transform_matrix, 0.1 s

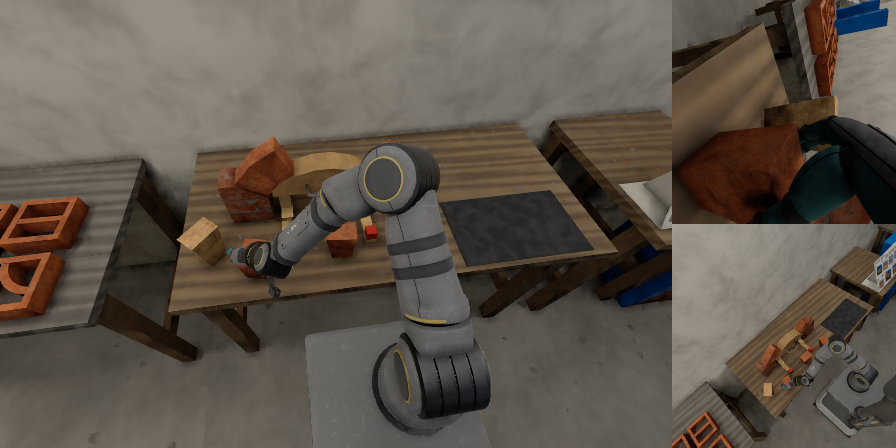R 418 313 83, 53 -13 -84, 23 97 0, 80, tips 13 -7 104, 18 86 105, 3 85 105. Base. Head -8 55. Camera 11 149 772, 57 -8 -82, -14 -99 0
matrix: -0.813 0.231 0.535 0.418 0.193 0.973 -0.127 0.313 -0.549 0.000 -0.836 0.083; gripper: 0.080; thumb: 0.013 -0.007 0.104; index: 0.018 0.086 0.105; middle: 0.003 0.085 0.105
base: 0.000 0.000 0.000
head: -0.141 0.960

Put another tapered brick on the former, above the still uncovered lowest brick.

matrix: -0.813 0.231 0.534 0.418 0.194 0.973 -0.127 0.313 -0.549 0.000 -0.836 0.084; gripper: 0.072; thumb: 0.013 0.000 0.104; index: 0.018 0.079 0.105; middle: 0.003 0.079 0.105
